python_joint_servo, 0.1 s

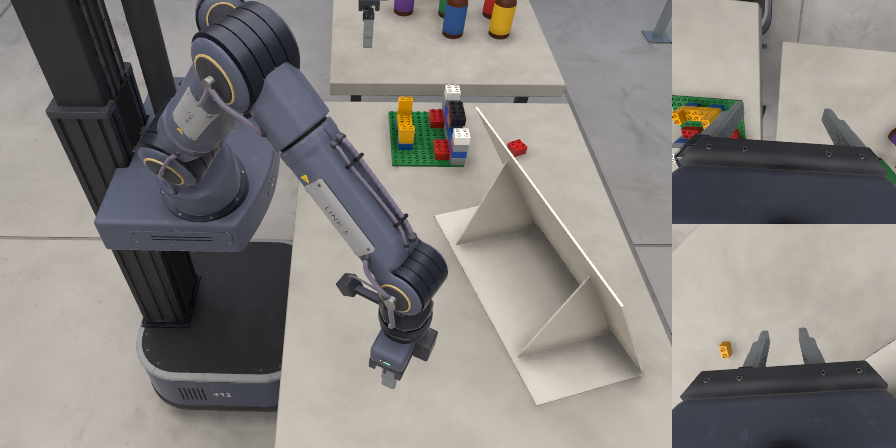R joints 23 30 -20 92 -8 47 -8, 405 -492 84, 0 0 -100, 44 90 0, 40. L joints 14 10 -3 114 -24 53 -2, 367 341 163, 0 0 -100, 0 100 0, 110. Torso joints 455. Base. Camera 328 -894 851, -2 67 -75, 100 3 0
right.servo_j([0.393, 0.518, -0.350, 1.606, -0.136, 0.826, -0.143])
right.gripper.move(0.040)
left.servo_j([0.241, 0.171, -0.047, 1.984, -0.418, 0.923, -0.040])
left.gripper.move(0.110)
torso.move(0.455)
base.move(0.000, 0.000, 0.000)

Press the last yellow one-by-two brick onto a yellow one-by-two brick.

right.servo_j([0.504, 0.567, -0.335, 1.478, -0.088, 0.874, -0.229])
left.servo_j([0.240, 0.171, -0.047, 1.985, -0.419, 0.923, -0.039])
